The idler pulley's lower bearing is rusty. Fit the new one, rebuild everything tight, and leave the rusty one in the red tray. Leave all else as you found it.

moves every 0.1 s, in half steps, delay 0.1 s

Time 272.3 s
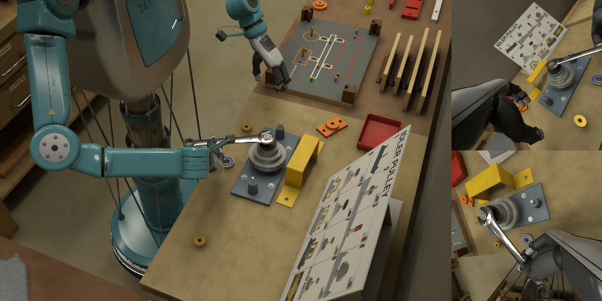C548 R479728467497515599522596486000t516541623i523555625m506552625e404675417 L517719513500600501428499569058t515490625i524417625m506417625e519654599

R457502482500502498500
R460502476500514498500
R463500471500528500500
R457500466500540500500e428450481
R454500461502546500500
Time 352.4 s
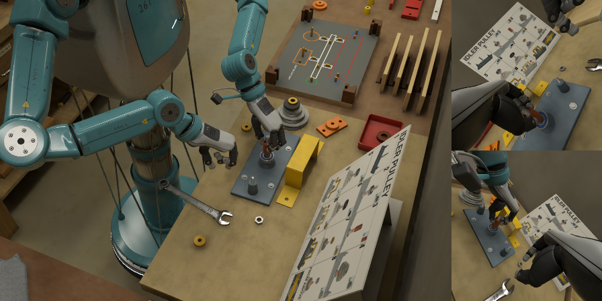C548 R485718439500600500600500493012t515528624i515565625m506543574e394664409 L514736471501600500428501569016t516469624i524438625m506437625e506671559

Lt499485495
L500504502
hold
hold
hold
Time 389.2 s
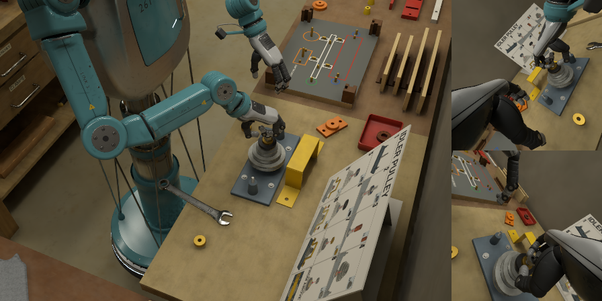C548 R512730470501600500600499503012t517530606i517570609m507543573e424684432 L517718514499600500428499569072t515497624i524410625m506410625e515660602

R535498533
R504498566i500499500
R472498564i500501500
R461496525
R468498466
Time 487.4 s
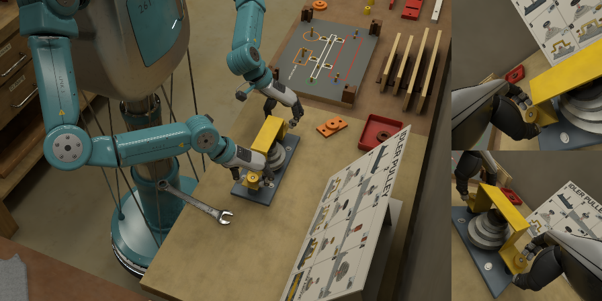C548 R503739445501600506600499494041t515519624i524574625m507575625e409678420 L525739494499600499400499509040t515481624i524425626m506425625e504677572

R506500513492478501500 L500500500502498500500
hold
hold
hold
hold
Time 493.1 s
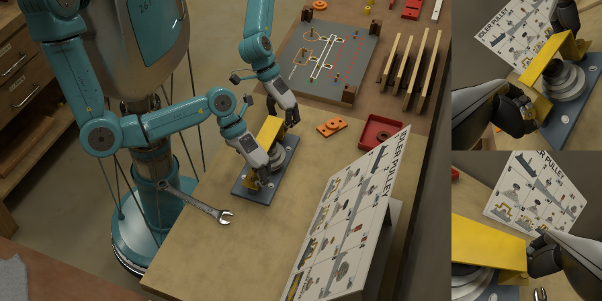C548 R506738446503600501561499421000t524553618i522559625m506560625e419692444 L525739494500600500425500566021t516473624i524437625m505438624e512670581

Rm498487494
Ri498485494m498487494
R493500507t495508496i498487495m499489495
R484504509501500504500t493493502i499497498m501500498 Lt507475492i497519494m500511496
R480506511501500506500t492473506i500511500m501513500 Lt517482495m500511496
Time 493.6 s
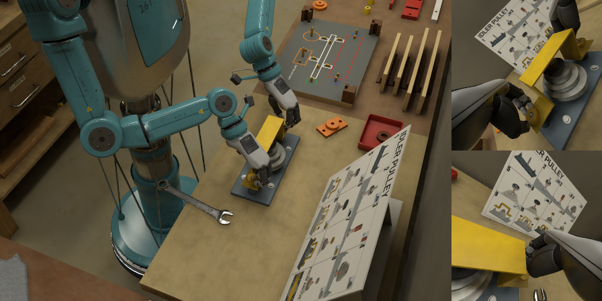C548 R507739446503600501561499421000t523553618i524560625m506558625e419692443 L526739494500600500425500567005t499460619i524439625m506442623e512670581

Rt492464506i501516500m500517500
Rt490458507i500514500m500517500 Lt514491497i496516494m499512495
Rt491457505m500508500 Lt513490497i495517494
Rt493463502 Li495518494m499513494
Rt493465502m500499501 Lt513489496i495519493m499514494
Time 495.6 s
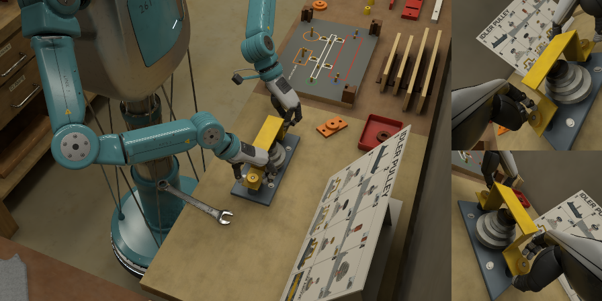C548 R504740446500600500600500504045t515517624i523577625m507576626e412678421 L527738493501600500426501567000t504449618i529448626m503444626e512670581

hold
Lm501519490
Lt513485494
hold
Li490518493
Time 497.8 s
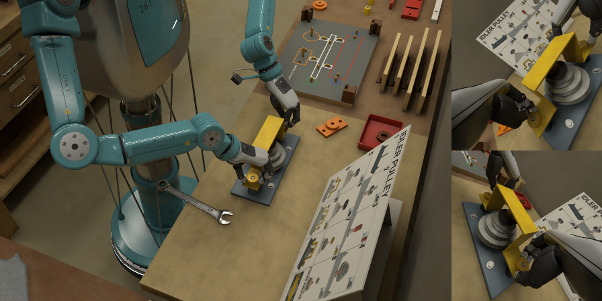C548 R504739446500600500600500506026t515525625i523567626m507565626e412677420 L527738493501600500426501567000t506447618i528448626m508443627e512670581

Rt501510497i500495498m499493497
Rt502519494i499491496m499487495
Rt502522493i498489496m499486495
hold
Rt502524492i498488496m500486494
Rt503527490i498486495m500485493
Rt504530489i498485495m499483493
Rm499483493
R498498502500508500500t503523493i497489497m500487495
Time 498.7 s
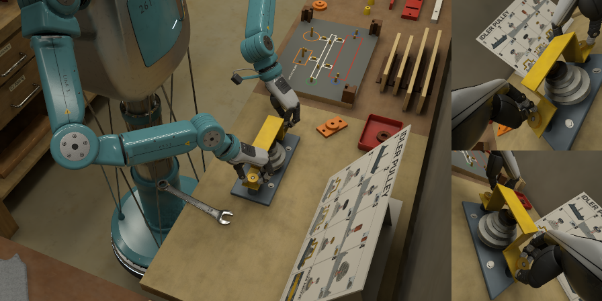C548 R504740446500600500600500507021t515528624i525564625m506563626e412677420 L527738493501600500426501567000t506447618i528448626m508443627e512670581

R498498502500526500500t503524491i497488496m500486494
R498498502500540500500t503527490i497487496m499485493
R496498499498544500500t505530488i497485495m499483492
R496498499498546500500m499482492
R496498499500546500500t509529489
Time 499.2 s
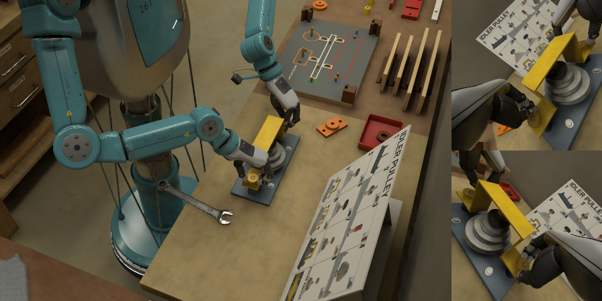C548 R504739446500600500598500479021t511529624i524565625m506564626e411682425 L527738493501600499426501567000t506447618i528448626m508443627e512670581

R497498504500540500500
R499498504498528500500
R497498504500520500500t512528489i498484494
R498498502500516500500
R500498502500516500500
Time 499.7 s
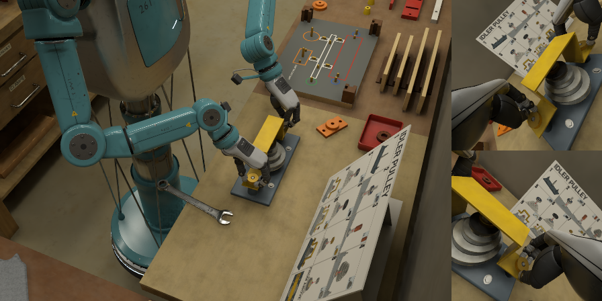C548 R504739446500600501588500453019t508530623i525564625m506563625e412688432 L527738493501600500426501567000t506447618i528448626m508443627e512670581

R499496504500516500500t515529489
R499496504500516500500
R501496508500516500500i496483494m500491496
R502496511500514500500e512504512
R502496511500514500500t514528488i496482493e512504510
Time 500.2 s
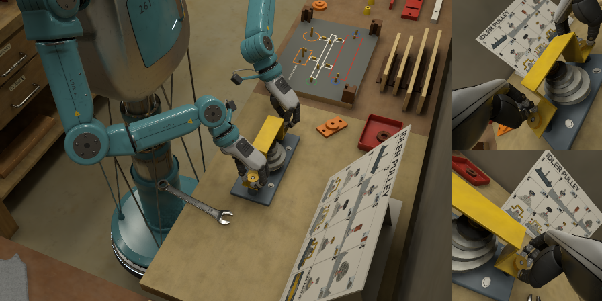C548 R503740445499600500581500441016t511531623i525565625m505557624e413689436 L527738493501600500426501567000t506447618i528449626m508443627e512670581

R502496511500514498500
R504496513502516498500
R506496513502520498500t515527489i496480493m500494497
R506496513500532500500
R506496513500532500500
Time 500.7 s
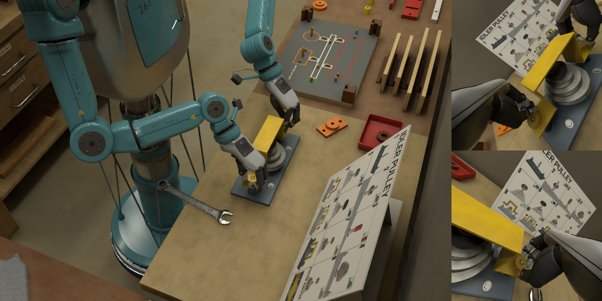C548 R503740445499600500570500429014t510532623i525565625m505555623e415691439 L527738493501600500426501567000t506447618i528449626m508443627e512670581

R508496514502518498500t516526488i496479492m500498499
hold
hold
R500498502500500500500t517526489m500498500
hold
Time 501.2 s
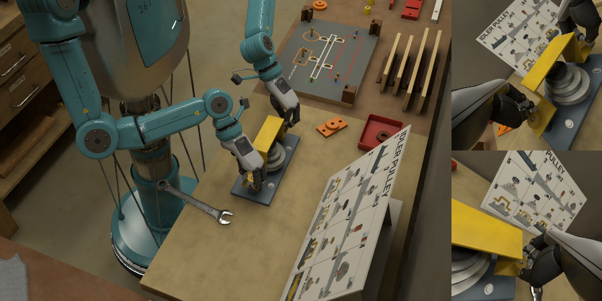C548 R502740445499600500561500421013t511533623i525565625m506554622e417693443 L527738493501600500426501567000t506447618i528449626m508443627e512670581

Rt515525489m500494497
hold
R500498502500500500500
hold
Rt504526490i496481495m500497500 Lt512485493
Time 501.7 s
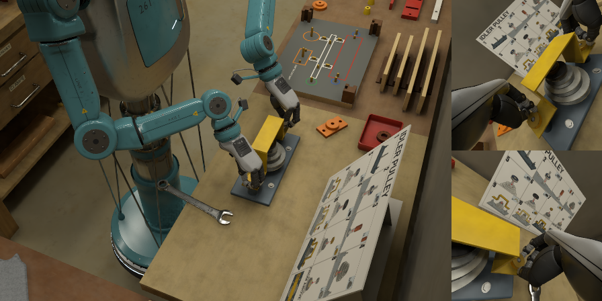C548 R500740443498600499560500420002t516538621i524562624m506548619e416692443 L527738493501600499426501567000t506447618i528449626m508443627e512670581

hold
hold
Rt503516493i498486495m499493498 Lm496521489
Ri498485495m499492497 Li491517492
R505498517i498486495
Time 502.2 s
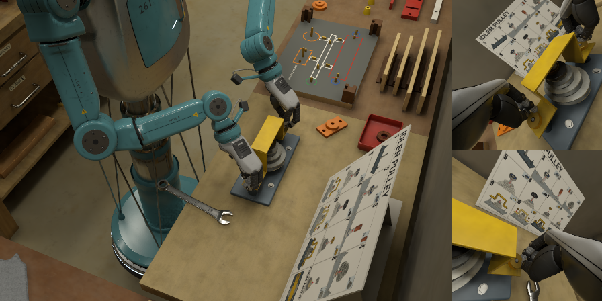C548 R501740442498600499560500420000t516550618i523558625m505548621e416692442 L527738493501600500426501567000t506446618i528449626m509443627e512670581

R510498522502496498500t500499500i499494497m501502500 Li491518492
R517496528503496496500t499480506i501508500m501517504
R517496528t499466507i501518500m501525504
Rt500461508i501519501m501525505
Rt501455508i500515500m501525505
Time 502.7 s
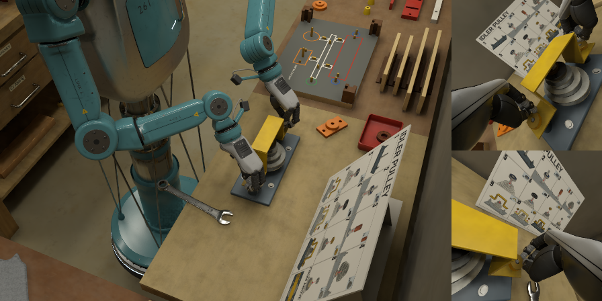C548 R502739442499600498560499420000t513549617i524569625m505559623e417692443 L527738493501600500426501567000t506446618i527450626m509443627e512670581

R503502529504496501500t507455505i500505500
R498508524t512458503i501500500
Rt505491500i500498500 Lt512485492
Rt500510500 Lt510485493
Rt498516501 Lt509488494i494512494m495520489
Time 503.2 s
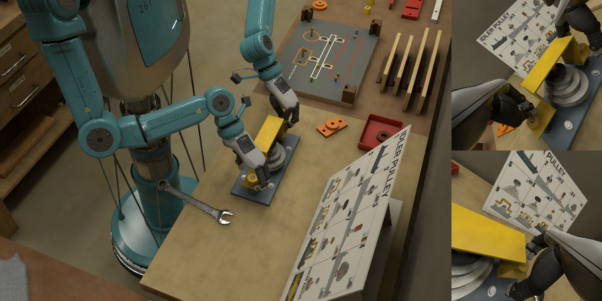C548 R503739446500600500561500421060t517503624i524577625m506577625e418693444 L526737492501600499426501567000t508446619i524456624m509442628e512670581

Rt498511500 Lt509487494m495521489
Lt509486493i496511494m495522489
Lt509485492i497514493
Rt500501500 Lm496523488
hold
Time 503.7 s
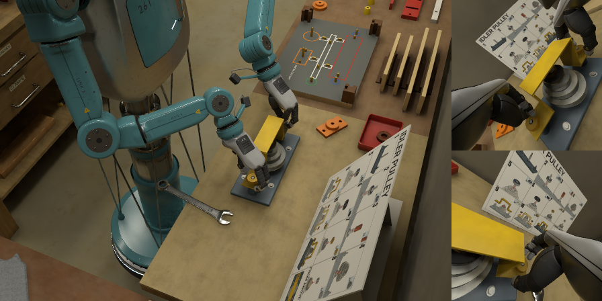C548 R503739446500600500561500421046t515516624i524576625m506577625e418693444 L526737492500600498426502568000t508446619i522455624m507442628e512670581

R502500502500496500500 Li495512494
R500500502500478500500
R500500502500460500500
R498500500500448500500
R500500502500442500500
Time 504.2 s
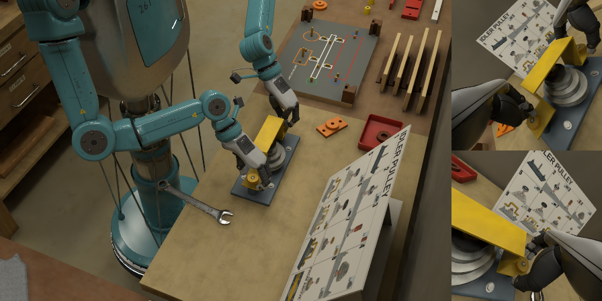C548 R504739446499600500576500434045t515517624i524576625m506577625e416691440 L526737492501600498426501567000t508446619i524455624m506442628e512670581

R500498502500440500500
R500498502500440500500e486464443
R500498500500440498500
R500498500502444500500
R500498500502452500500
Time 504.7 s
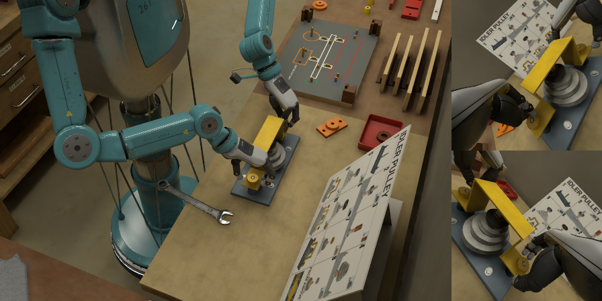C548 R503739446500600499599500483045t515517624i524576625m506577625e411683426 L526737492501600499426501567000t508446619i524456624m506442628e512670581

R500498500500462500500
R500500502500478500500
R500500502
hold
R500498500500500500500
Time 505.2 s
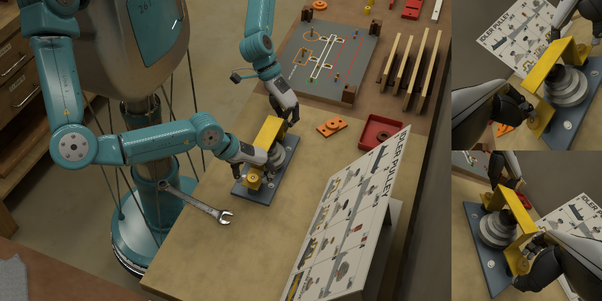C548 R503739446500600500600500506045t515517624i524576625m506577625e412678420 L526737492501600499426501567000t508446619i524456624m506442628e512670581

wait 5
R502500502
hold
R502500502
hold
hold
Rt500502500i500498500m500497500
Rt500505500i500496500m500495500
Ri500496500
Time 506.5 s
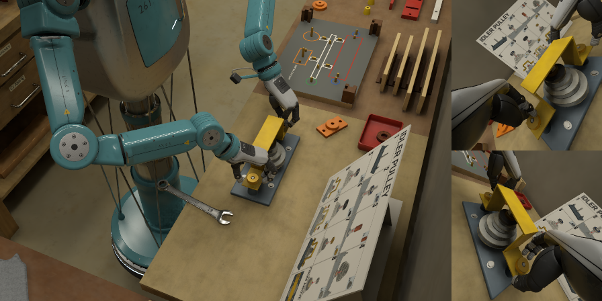C548 R504739446500600500600500507045t515517624i524576625m506576625e412678420 L526737492501600499426501567000t508446619i524456624m506442628e512670581

Rt500504500i500496500m500495500
Rt500504500i500496500m501495500
Rt500504500i500496500m501495500
Rt500504500i500496500m500495500
Rt500504500i500496500m500495500
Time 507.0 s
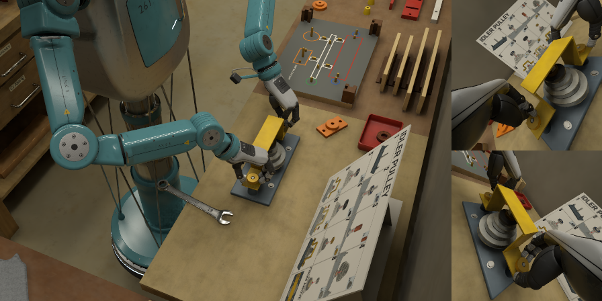C548 R504739446500600500600500507031t515523624i524569625m507568625e412678420 L526737492501600499426501567000t508446619i524456624m506442628e512670581

Rt500504500i500496500m500499500
Rt500504500i500501500
Rt500505498i500498499m500496498
Rt501516495i499492498m499489496
Rt502526491i498486496m499484494
Rt503528489i498485495m499484493
Rt503529489
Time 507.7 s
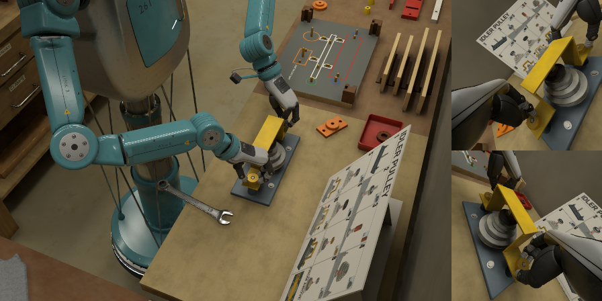C548 R504739446500600500600500507021t515529624i524565625m506565625e412678420 L526737492501600499426501567000t508446619i524456624m506442628e512670581

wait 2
Rm499484494
hold
R500498502500502500500
R500498502500518500500
R500500502500536500500
R500500502500544500500
R498500500500544500500
R498500500500544500500t509528489i497487496m500483492
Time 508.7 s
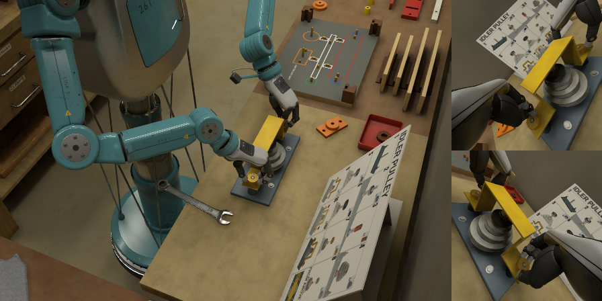C548 R504739447500600500599500486021t511529624i524564624m506565626e411682425 L526737492501600498426501567000t508446619i524455624m506442628e512670581

R500500502500544500500
R499500504500534500500
R499498506500522500500
R499498506498516500500t512528489i497485495m499486493
R499500506498516502500e508504510
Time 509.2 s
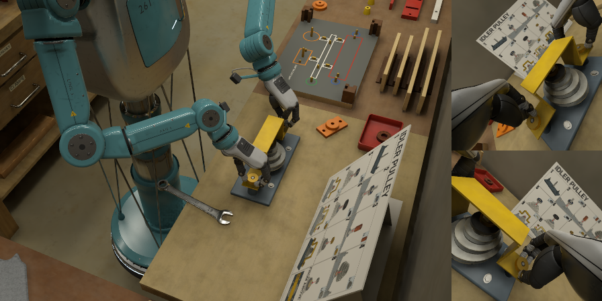C548 R504739446500600500589500455019t509530623i524565625m506563625e412688433 L526737492501600499426501567000t508446619i524456624m506442628e512670581

R499498506500516502500t514528489
R499498506502514500500
R502498511502514498500t513527490i497482494m500492497
R504498511500514500500
R504498511500514500500
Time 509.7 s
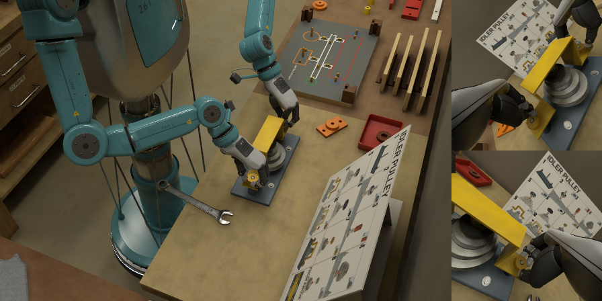C548 R503739445500600500582500443016t511531623i524566625m505559623e413689435 L526737492501600499426501567000t508446619i524456624m506442628e512670581

R504498511500514500500
R504498513502514500500t514526489
R504498511502516500500
R506500511502526498500
R506498511500534498500t515526489i496480493m500495498
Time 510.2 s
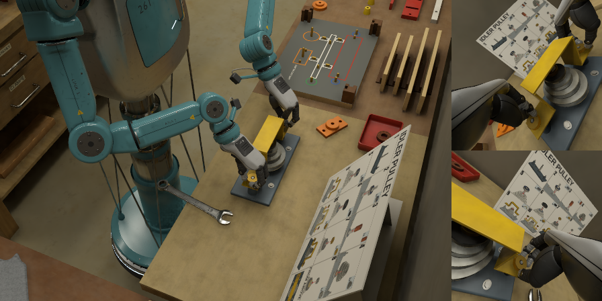C548 R503739445499600500574500432015t511532623i525566625m505557623e415691439 L526737492501600499426501567000t508446619i524456624m506442628e512670581

R508498514500524498500m500499500
hold
hold
R502500502500500500500t516525489
hold
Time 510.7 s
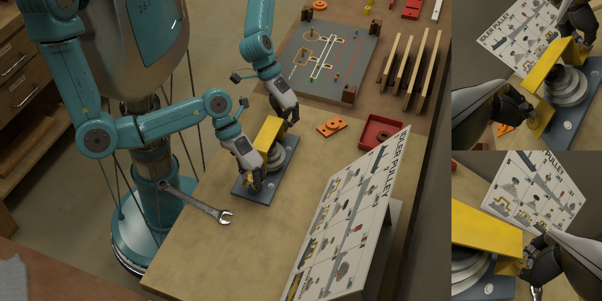C548 R502740445500600499561500421013t511533623i524566625m505555622e417693444 L526737492501600499426501567000t508446619i524456624m506442628e512670581

Rt514523490m500495497
hold
Rt511520492i497483494m500498498
R512498510t505509498i499493498m500501501
R518496513502498498500t500499500i501500500m500503502
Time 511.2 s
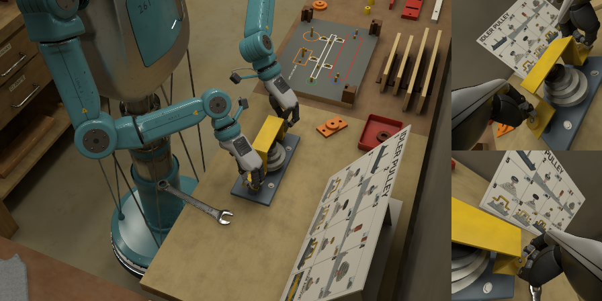C548 R501740444499600499560500420010t514533623i523566625m505550619e416693443 L526737492501600499426501567000t508446619i524456624m506442628e512670581

Ri501501500m500504502
R514496511t502499500i500502500m500505502
Rt503499500i500502500m500506502
Rt503497500i500504500m500509502
Rt504489500i500510500m501521503
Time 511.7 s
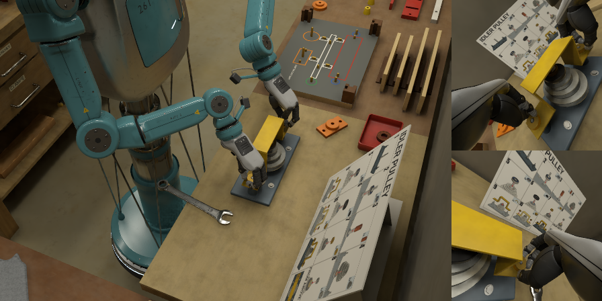C548 R502739445499600500560500420017t512529623i524569625m505554621e417693444 L526737492501600499426501567000t508446619i524456624m506442628e512670581

R510496510500496498500t503486501m502527504
Rt503487501i500505500m502525502
Rt500496501i500499500m501507501
Rt499501500m500497500
Ri500499500
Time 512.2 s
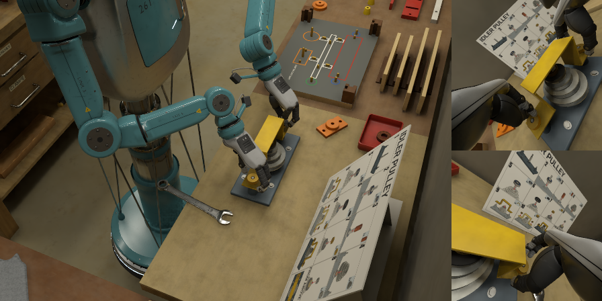C548 R504739446500600500561500421051t516514624i524578625m507583625e418693444 L526737492501600499426501567000t508446619i524456624m506442628e512670581

Rm500496500
hold
R500500502500484500500
R499500504500462500500
R498500502500448500500
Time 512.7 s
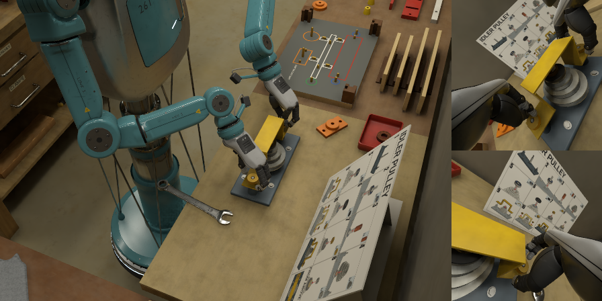C548 R504739446500600500565500424045t515517624i524576625m507576625e417692443 L526737492501600498426501567000t508446619i524456624m506442628e512670581

R500498502500442500500
R500498500500440500500
R498498500500440500500
R498500500502442500500
R500500500502442500500e499458447
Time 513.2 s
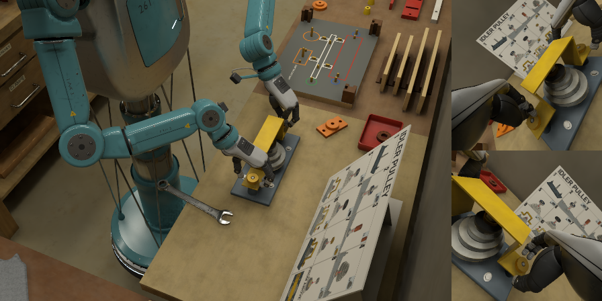C548 R504739446500600499594500466045t515517624i524576625m507576625e411686430 L526737492501600498426501567000t508446619i524456624m506442628e512670581

R502500502502448500500
R502498502500458500500
R499500504500476500500
R500500502
R500500500502498500500
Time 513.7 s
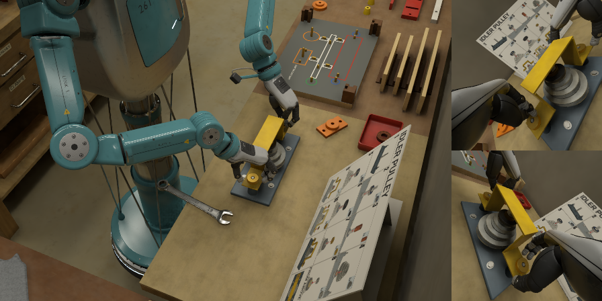C548 R504739446500600499600500506045t515517624i524576625m507576625e412678421 L526737492501600499426501567000t508446619i524456624m506442628e512670581

hold
R500500502500500500500
hold
hold
hold
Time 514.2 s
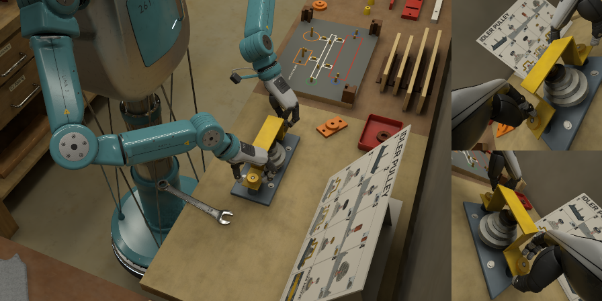C548 R504739446500600500600500507045t515517624i524576625m507576625e412678421 L526737492501600499426501567000t508446619i524456624m506442628e512670581

Rt500504500i500496500m500496500
Ri500495500
Rt500504500i500495500m500496500
Rt500504500i500495500m500496500
Ri500495500m500496500
Rt500503500i500495500m500496500
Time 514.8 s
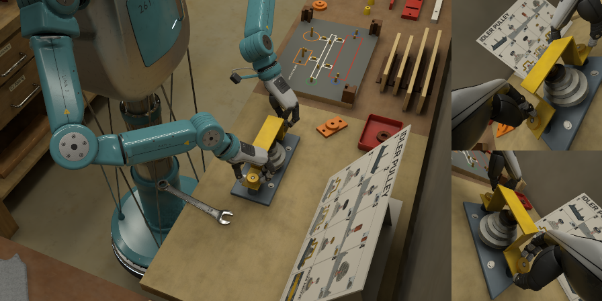C548 R504739446500600500600500507034t515522624i524570625m507571625e412678421 L526737492501600499426501567000t508446619i524456624m506442628e512670581

Rt500503500i500495500m500496500
Rt500504500i500495500m500496500
Rt500504500i500500499m500496500
Rt500504500i500501499m500501500
Rt500502499i500496499m500499499
Rt501513496i499490498m499493497
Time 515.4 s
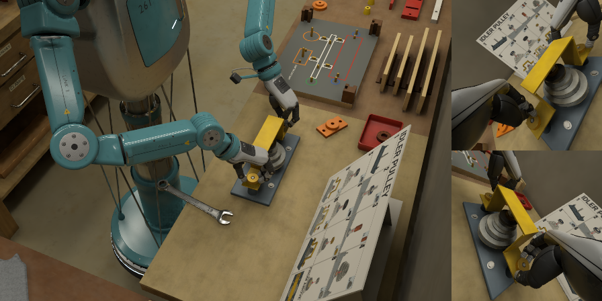C548 R504739446500600500600500507026t515526624i524567625m507567625e412678421 L526737492501600499426501567000t508446619i524456624m506442628e512670581

Rt502523492i498484496m499486495
Rt503528490i497483495m499485494
hold
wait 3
R500500500500518500500
R500500500500536500500
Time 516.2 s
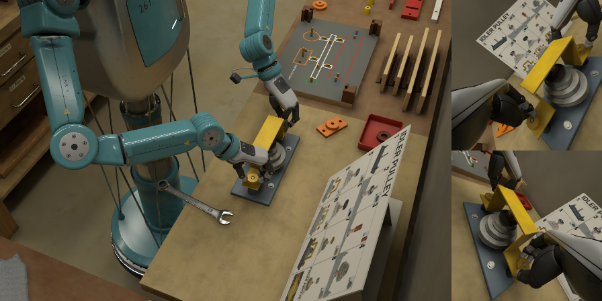C548 R504739446500600500600500507021t515529624i524564625m506565624e412678421 L526737492501600499426501567000t508446619i524456624m506442628e512670581

R500500500498544500500
R500500500498546500500
R498500498500546500500t508528489
R498500498500544500500
R499500496498534502500t512528490m499484494
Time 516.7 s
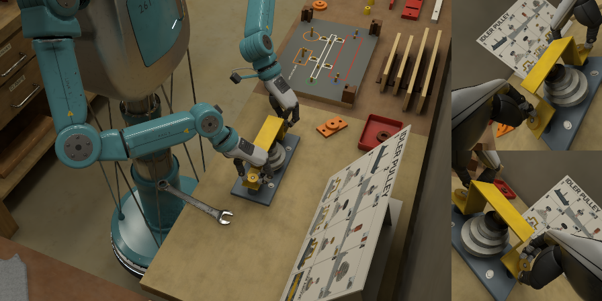C548 R504739447500600501596500471021t509529623i525562625m507567625e411685429 L526737492500600498426501567000t508446619i524456624m506442628e512670581

R497500493498524502500
R497502493498518502500t508527490i497488495m499482493
R497502493498518502500
R496502491498518502500t503526490i497487496m499479492
R494502489498518502500e505504507
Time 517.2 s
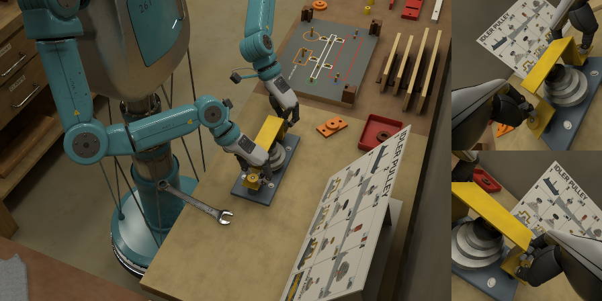C548 R505739448500600501587500451016t519532623i524559624m507567625e413689435 L526737492500600498426501567000t508446619i524456624m506442628e512670581

R492502488498528502500t498523491i498488496m498479491e508506514
R490502490498540502500t493520492i498488496m497478491
R485502491499544504500t494514494i498488495m498483493
R483502491499542504500
R483504493497528504500
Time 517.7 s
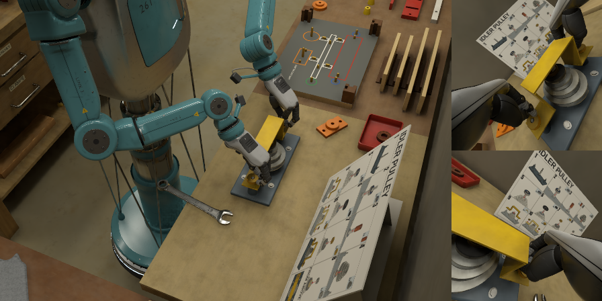C548 R506739447501600501571500430000t525545620i523555624m506564626e417692442 L526737492500600498426501567000t508446619i524456624m506442628e512670581

hold
hold
R483502495499502504500t494508496i498491496 L495514515i495510495
R483498495t492499500i499498499m498490496 L497510516t508497498i498502499m500513492
R483494495t490481505i501513502m499504499 L497506516t507520504i501484502m501494496
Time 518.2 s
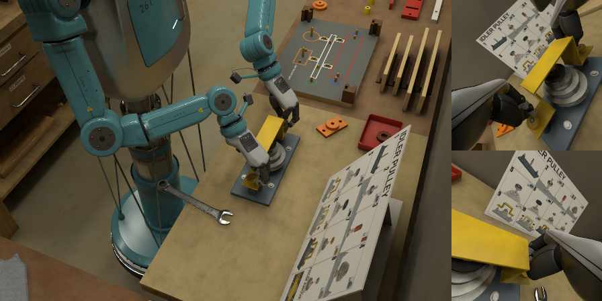C548 R506739447502600501562499422000t526549618i523553624m508564626e419693445 L526737492500600498426501567000t508446619i524456624m506442628e512670581

R482492497t490468506i502522502m500513500 L497502516t506535506i502471502m501481498
Rt488466506i502522501m499514500 Lt503535505i500469500m500480498
R490502500499496504500t488468503i500513500 L499504508502496500500t501528503i498476499
R500502500500480502500t495486501 L499506504502482500500i498491500m500495500
R500500500500464502500t500498500m500501500 L499502504502466500500t500504500i500499500m500499500
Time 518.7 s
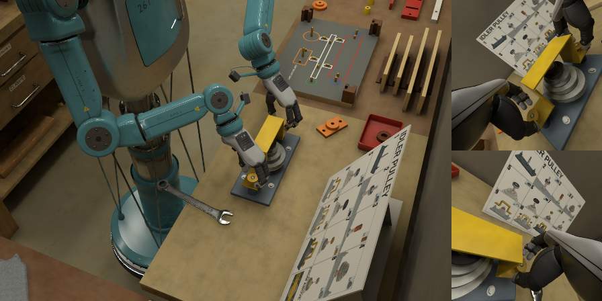C548 R503737446500600500562500421046t515516624i525577626m506577626e417693444 L525737494500600500425500567043t515481624i524423625m507423625e512669582

R494500499500450500500t502504500 L495502505502454500500t500499500
R494498499500444500500i500499500 L495502503502448500500
R494498497500442500500e476468441 L497504506502446500500e478520464
R496500497500442500500 L497504506502448500500
R496500497500442502500t500501500 L497504506502456500500
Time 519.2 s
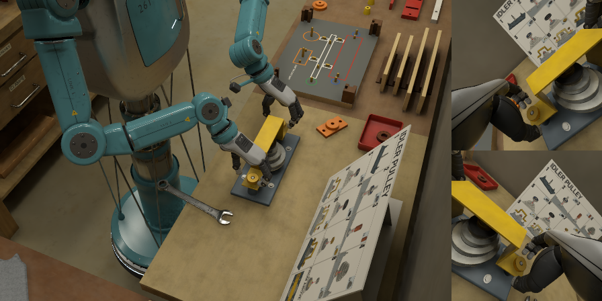C548 R502737446499600499589500455048t515515624i524577626m506578626e412688433 L524737496498600501405498532047t515484624i524422625m507422625e507675575

R496500499500442502500 L495506503502466500500
R494500497500446500500 L500510500502480498500
R496502497502456500500 L502514498
R498508498502474500500 L502510500500500500500
R500512500 L500504500
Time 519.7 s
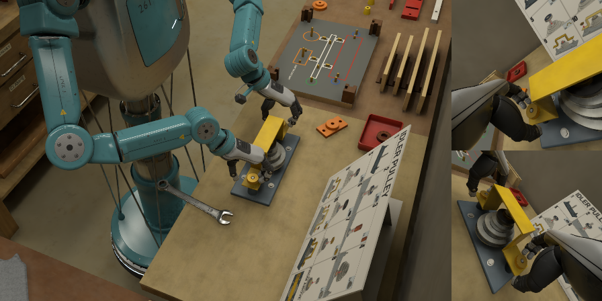C548 R501737445499600498600501502047t515516624i524577626m506578626e410679421 L524740496498600502400498506047t515484624i524422625m507422625e503678569

R500510502
hold
hold
Ri499500500
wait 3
R500500498
R499500496i500499499
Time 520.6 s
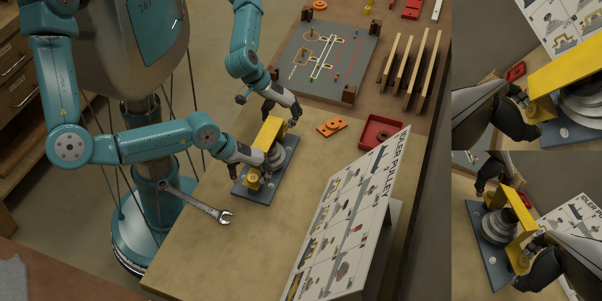C548 R501739446499600498600501506047t515516624i523578626m506578626e410678421 L524740496498600502400498506047t515484624i524422625m507422625e503678569

hold
hold
hold
R506500501t500501500i500500501m500499499 L499498496t500499500
R512500502502498500500t500509499i500496500m500495499 L499496492498500498500t500493499i499503500m500503499
R514500502t501519496i500491499m500490497 L500494488496500497500t500492499
